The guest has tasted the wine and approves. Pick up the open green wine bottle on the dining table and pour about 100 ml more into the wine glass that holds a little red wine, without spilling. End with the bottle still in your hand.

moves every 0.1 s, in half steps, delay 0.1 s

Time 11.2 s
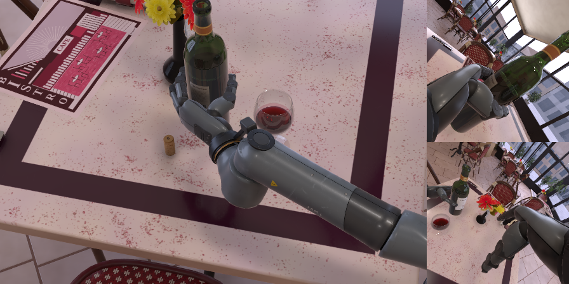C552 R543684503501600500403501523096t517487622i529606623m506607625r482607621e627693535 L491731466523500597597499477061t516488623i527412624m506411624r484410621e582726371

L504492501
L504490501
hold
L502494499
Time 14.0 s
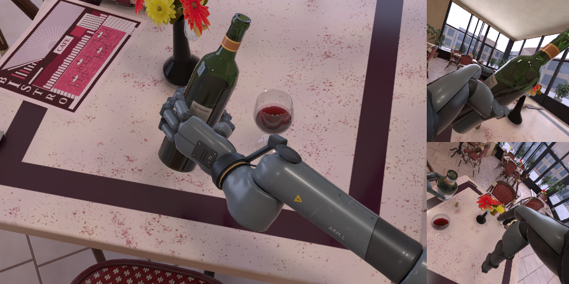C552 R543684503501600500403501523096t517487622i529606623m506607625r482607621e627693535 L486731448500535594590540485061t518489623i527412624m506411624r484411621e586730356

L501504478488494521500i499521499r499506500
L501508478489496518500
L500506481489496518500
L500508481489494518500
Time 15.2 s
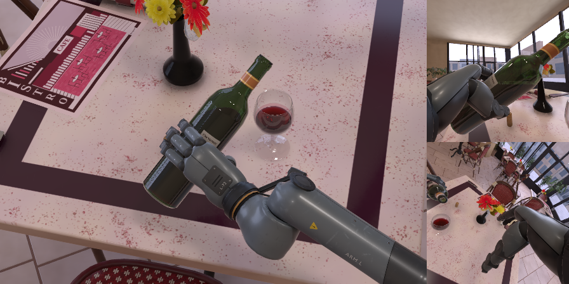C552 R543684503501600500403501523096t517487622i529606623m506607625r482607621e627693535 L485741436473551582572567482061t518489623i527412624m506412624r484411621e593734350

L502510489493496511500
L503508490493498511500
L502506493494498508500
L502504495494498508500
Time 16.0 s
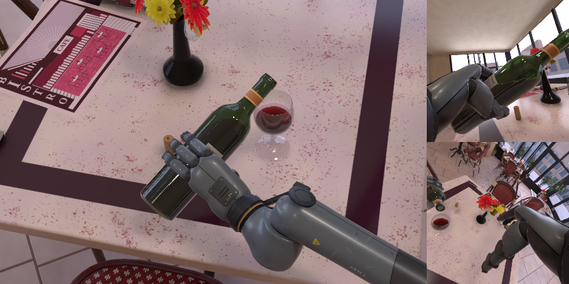C552 R543684503501600500403501523096t517487622i529606623m506607625r482607621e627693535 L484747433463552577563575480061t517489623i527412624m506412624r484411621e596736351

Li500520499r499506500
Li500520499r499506500
L502496499i500520499r499506500
L502496499497500503500i500520499r499506500
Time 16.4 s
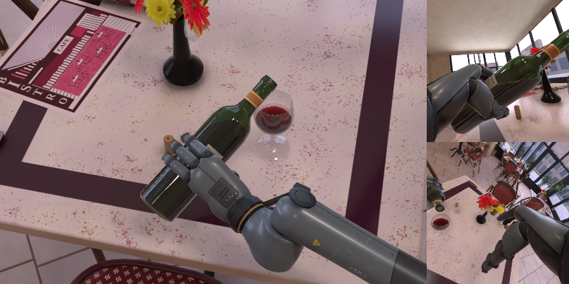C552 R543684503501600500403501523096t517487622i529606623m506607625r482607621e627693535 L484747433463552577563575480061t517489623i527412625m506412624r484411621e596736351

L502498499495500504500i500520499r499506500
L501496497495500504500t503460491i500520499r499506500
L501496496496500506500i500520499r499506500
L501494496494500506500i500520499r499506500
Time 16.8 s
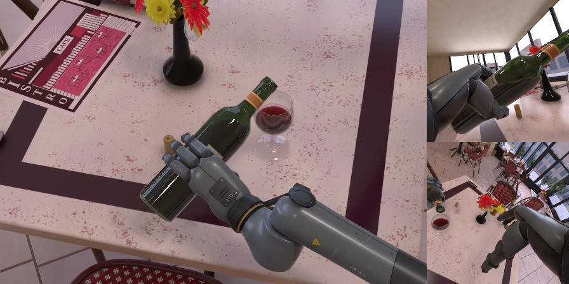C552 R543684503501600500403501523096t517487622i529606623m506607625r482607621e627693535 L484747433462553576562575478061t517489623i527412625m506412624r484411621e596736351

L501496496494500506500i500520499r499506500
L499494496494500508500i500519499r499505500
L499494496494500508500i500519499r499505500
L501492496494500506500i500519499r499505500
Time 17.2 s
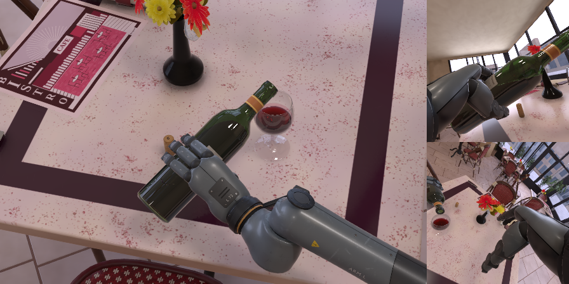C552 R543684503501600500403501523096t517487622i529606623m506607625r482607621e627693535 L484748432460554574559577475061t517490623i527413625m506412624r484411621e596737351

L501490496492500507500i500519499r499505500
L501488496492500507500i500519499r499505500
L501488496494500508500i500519499r499505500
L501490497496502506500i500519499r499505500
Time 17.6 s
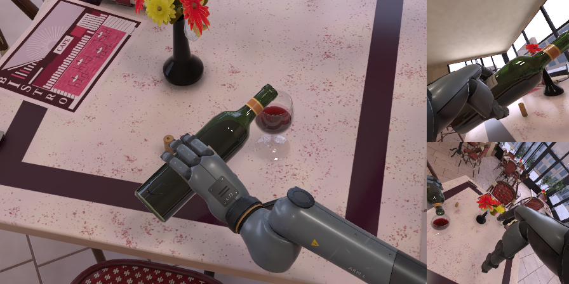C552 R543684503501600500403501523096t517487622i529606623m506607625r482607621e627693535 L483747432457556571555579472061t517490623i527413625m506412624r484411621e596736351

L501490497496502506500i500519499r499505500
L501490496496500506500i500519499r499505500
L501492497495498504500i500519499r499505500
Li500519499r499505500
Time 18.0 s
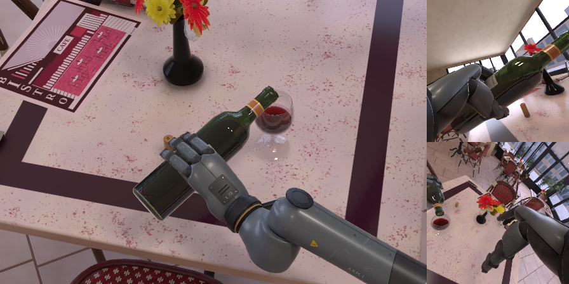C552 R543684503501600500403501523096t517487622i529606623m506607625r482607621e627693535 L483746431455556570551580469061t517490623i527413625m506412624r484411621e596736351

Li500519499r499505500
Li500519499r499505500
Li500519499r499505500
Li500519499r499505500
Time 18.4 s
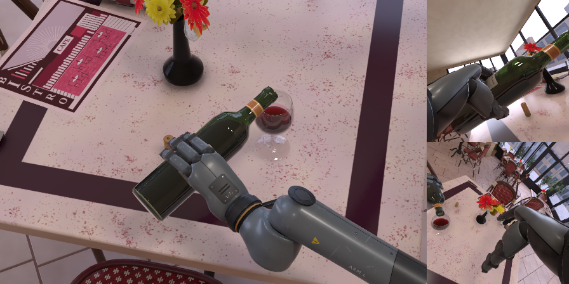C552 R543684503501600500403501523096t517487622i529606623m506607625r482607621e627693535 L483746431454557569551580468061t517490623i527413625m506412624r484411621e595736350

Li500519499r499505500
L501492497i500519499r499505500
L501490497497502503500i500519499r499505500
L501486496496500506500i500519499r499505500
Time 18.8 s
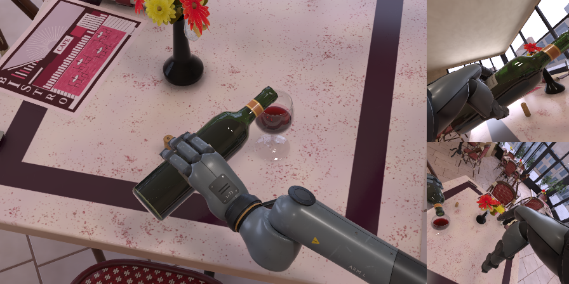C552 R543684503501600500403501523096t517487622i529606623m506607625r482607621e627693535 L483746431454556569551580469061t517490623i527413625m506412624r484411621e595736350

L501484496496500506500i500519499r499505500
L501484496496500506500i500519499r499505499
L499484496496500506500i500519499r499505499
L499486496496500506500t504457489i498524498m500516498r500506500
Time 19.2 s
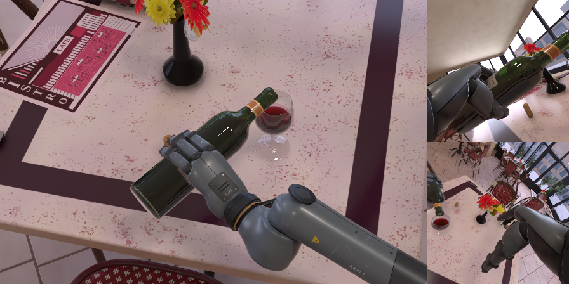C552 R543684503501600500403501523096t517487622i529606623m506607625r482607621e627693535 L482744431453557567548581466061t517490623i527413625m506412624r484411621e595735350

L501488497496500506500
hold
L504492499
L501492497498500501500
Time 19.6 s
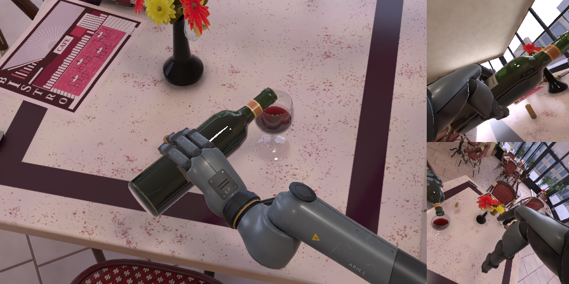C552 R543684503501600500403501523096t517487622i529606623m506607625r482607621e627693535 L482743430451557566546581464060t517490623i527413625m506413625r484412621e595735349

hold
hold
L504494499
hold
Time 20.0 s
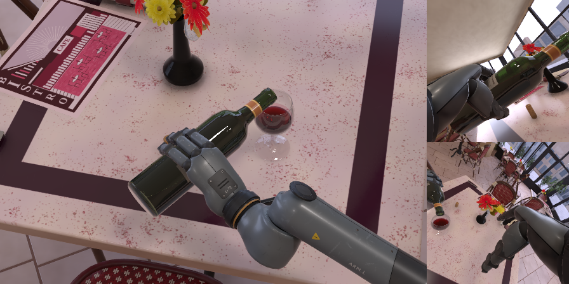C552 R543684503501600500403501523096t517487622i529606623m506607625r482607621e627693535 L481743430451557566546581464060t517490623i527413625m506413625r484412621e594735349

hold
hold
hold
hold
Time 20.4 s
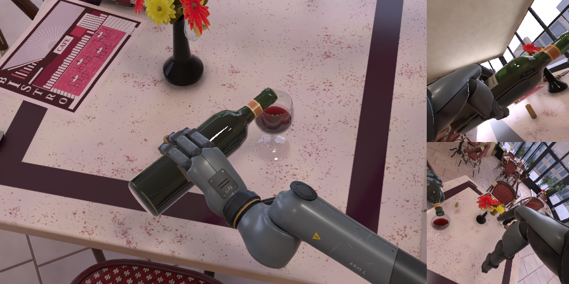C552 R543684503501600500403501523096t517487622i529606623m506607625r482607621e627693535 L482743430451557566546581464060t517490623i527413625m506413625r484412621e594735349

hold
L502492499498500501500
L502490499497500503500
hold
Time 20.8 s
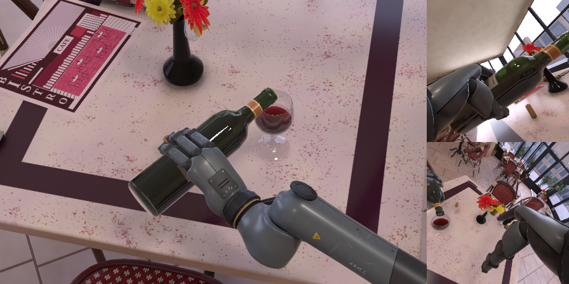C552 R543684503501600500403501523096t517487622i529606623m506607625r482607621e627693535 L482743430451557566546581463060t517490623i527413625m506413625r484412621e594735349

L503492497
hold
hold
hold
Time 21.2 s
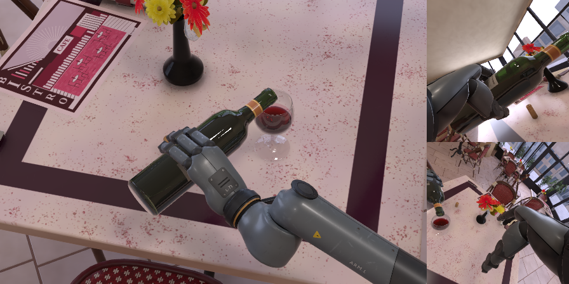C552 R543684503501600500403501523096t517487622i529606623m506607625r482607621e627693535 L482742430450557565545581463060t517490623i527413625m506413625r484412621e594735349

hold
hold
hold
hold
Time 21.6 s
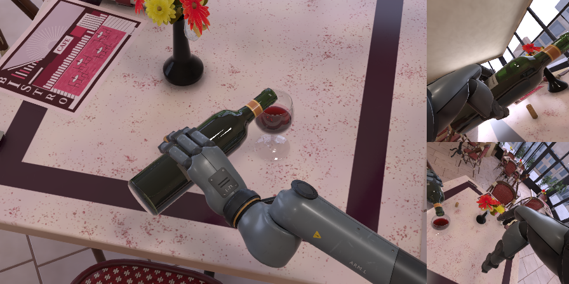C552 R543684503501600500403501523096t517487622i529606623m506607625r482607621e627693535 L481742430450557565545581463060t517490623i527413625m506413625r484412621e594735349

hold
L502490499499500503500
L502488499497500503500
hold
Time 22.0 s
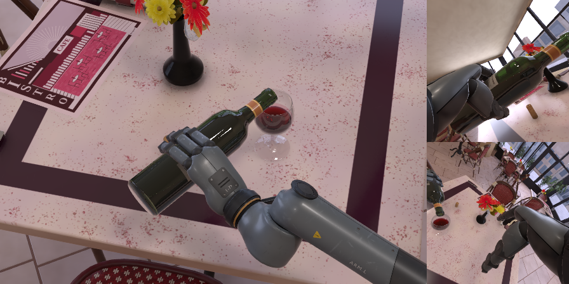C552 R543684503501600500403501523096t517487622i529606623m506607625r482607621e627693535 L481742430450557565544582463060t517490623i527413625m506413625r484412621e594735349

L503492497
hold
hold
hold
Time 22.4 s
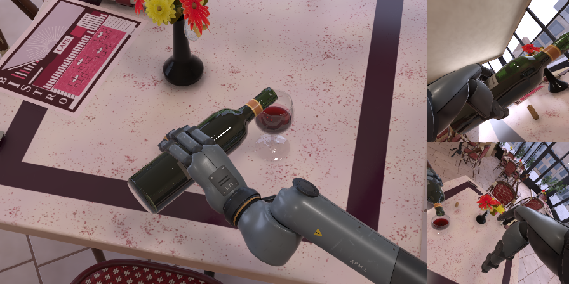C552 R543684503501600500403501523096t517487622i529606623m506607625r482607621e627693535 L481741430449557564544582462060t517490623i527413625m506413625r484412621e594734348

hold
hold
hold
hold
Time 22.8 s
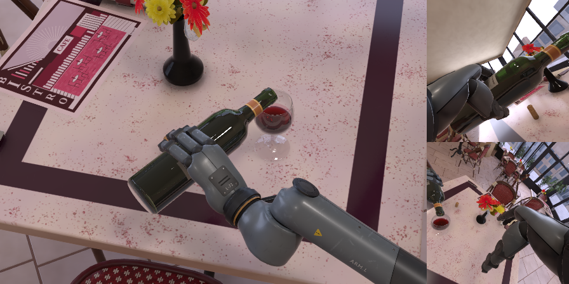C552 R543684503501600500403501523096t517487622i529606623m506607625r482607621e627693535 L481741430449557564544582462060t517490623i527413625m506413625r484412621e594734348

hold
hold
L502490499499500503500
L502488499497500503500
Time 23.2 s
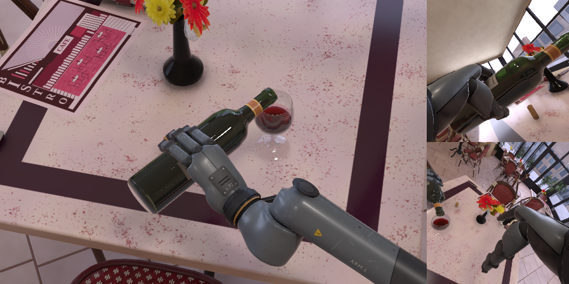C552 R543684503501600500403501523096t517487622i529606623m506607625r482607621e627693535 L481741430449557564544582462060t517490623i527413625m506413625r484412621e594734348

hold
L503492497
hold
hold
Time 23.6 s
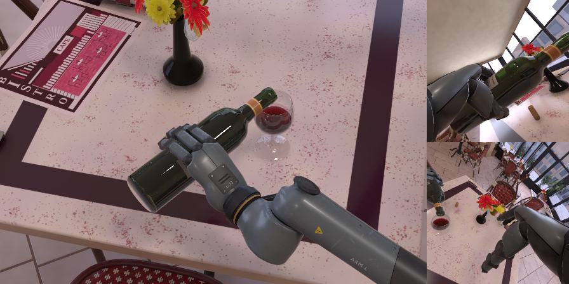C552 R543684503501600500403501523096t517487622i529606623m506607625r482607621e627693535 L481740430449557564543582461060t517490623i527413625m506413625r484412621e594734348

hold
hold
hold
hold
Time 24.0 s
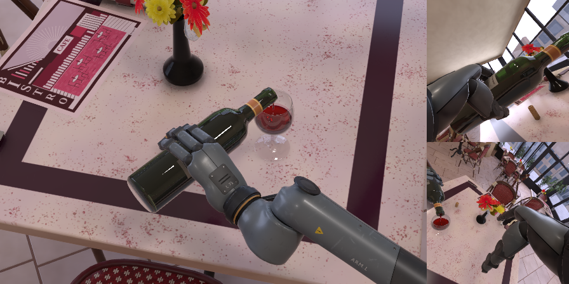C552 R543684503501600500403501523096t517487622i529606623m506607625r482607621e627693535 L481740430449557564543582461060t517490623i527413625m506413625r484412621e594734348

hold
hold
L502490499499500503500
L502488499497500503500
